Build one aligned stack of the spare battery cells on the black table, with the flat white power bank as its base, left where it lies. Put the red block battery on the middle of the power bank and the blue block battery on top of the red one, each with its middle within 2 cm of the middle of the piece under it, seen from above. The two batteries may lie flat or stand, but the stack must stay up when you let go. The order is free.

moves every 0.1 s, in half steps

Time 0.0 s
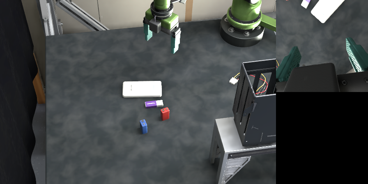C550 R509764525500600500421500562094e569689572

R500500500500500500460
R500506489500502500460
R501518474499504502460
R502534452496510505500
R501548435493522510464
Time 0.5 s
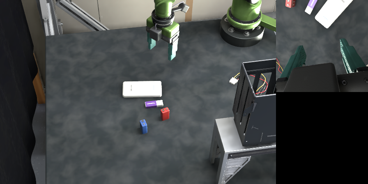C550 R509769518497600498425499566064e567690570

R502558422491530511500
R504560418490532513500
R504560418489532515500
R502562422489534515500
R500566428490532513500
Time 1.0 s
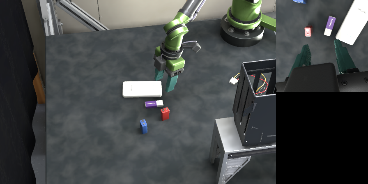C550 R510785497484598493448498586050e565696557

R497566433490530513500
R498560451491524509500
R498548471493514506500
R498530486
R500514496
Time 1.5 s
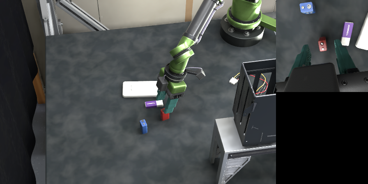C550 R510798488477597490461500592050e564704547

hold
hold
R499500502
R499510502
R501522503500502500500
R502534501
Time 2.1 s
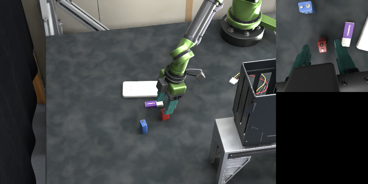C550 R510800488477597490461500592050e564704546

R500538500
R500534500
R499524502
R502514501
R500504500
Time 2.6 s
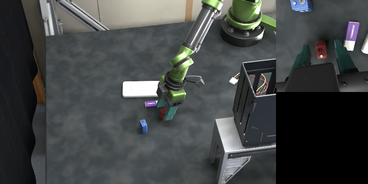C550 R510808488477597490462500592050e562707544

hold
R500498500500500500460
R500500500500500500460
R500500500500500500460
hold
hold
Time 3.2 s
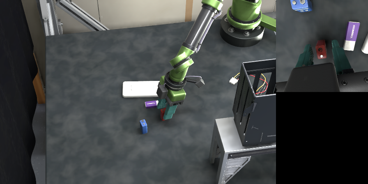C550 R510808488477597490462500592033e562707544

R500500500500500500460
hold
hold
hold
hold
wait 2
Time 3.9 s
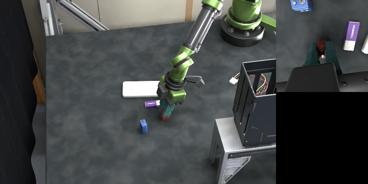C550 R510808488477597490462500592016e562707544

R500486500
R499470502
R500456500
R501450498
R501454498
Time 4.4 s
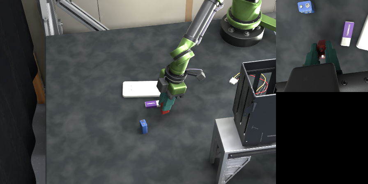C550 R510798488477597490462500592016e564704546

R500468500
R500484500
R500494500
hold
hold
R492500514500492500500
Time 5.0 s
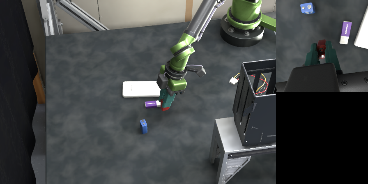C550 R510795488477597490462500592016e565702548

R482498529500484500500
R480496535500476500500
R481498533500468500500
R480498535500464500500
R480496535500464500500
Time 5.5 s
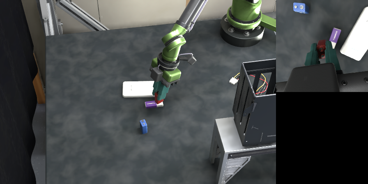C550 R505794497480597485441500581016e561699555

R479496532500464500500
R479498532500464500500
R481500533500462500500
R481498533500462500500
R479498532500464500500
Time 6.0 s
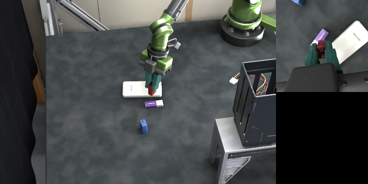C550 R500794505486597479417500556016e555698564

R478498534500464500500
R480500535500462500500
R480504535500462500500
R479514537500466500500
R477524536500470500500
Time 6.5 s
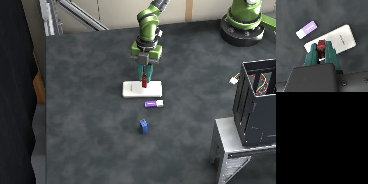C550 R494795515494597476403500525016e548699572

R484536526500482500500
R493542515502492501500
R498534505
R500522500500500500534
hold
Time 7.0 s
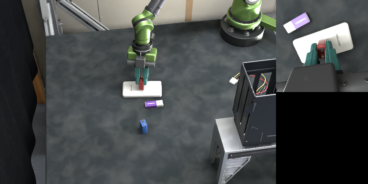C550 R492803518496597476401500517016e543703573

R500502500
hold
hold
hold
hold
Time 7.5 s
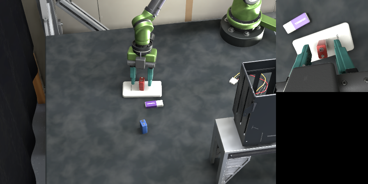C550 R492804518496597475401500517050e543703573

hold
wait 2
R500480500
R498460495
R497446472500492500500
R499446445500484500500
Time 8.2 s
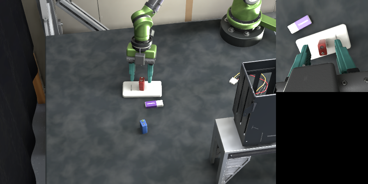C550 R491797516496597475401500515050e545702573

R501468419500474500500
R503496405500466500500
R503514401500462500500
R503518401500462500500
R503518401500462500500
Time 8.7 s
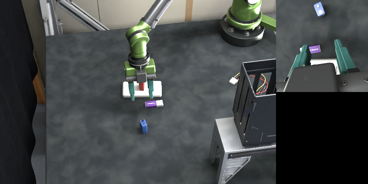C550 R492795492504597476401500485050e539713560

R505518406497466501500
R503514425497478501500
R501508448499488502500
R499504473
hold
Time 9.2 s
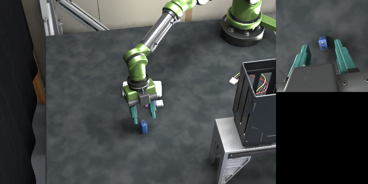C550 R493798475508597477406500466050e537729547

hold
hold
hold
hold
R500510500
R500524500500502500500
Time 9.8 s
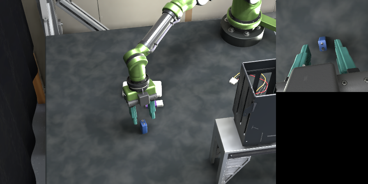C550 R493798474508597477406500467050e537729547

R500536500
R499538502
R497534501
R498526499
R500512500
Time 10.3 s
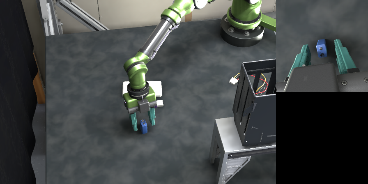C550 R492807475508597477405500467050e535732546

hold
R500500500
R500500500500500500460
R500500500500500500460
R500500500500500500460
R500500500500500500460
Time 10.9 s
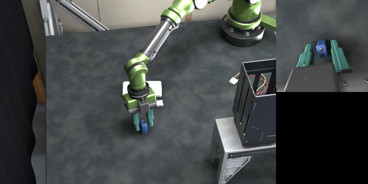C550 R493808475508597477405500467029e535732547

R500500500500500500471
hold
hold
hold
R500480500
R498456499
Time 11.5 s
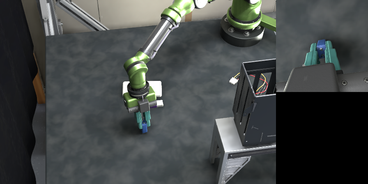C550 R492805475508597477405500468016e536732547

R497432501
R498422504
R499430502
R501448498
R501472498
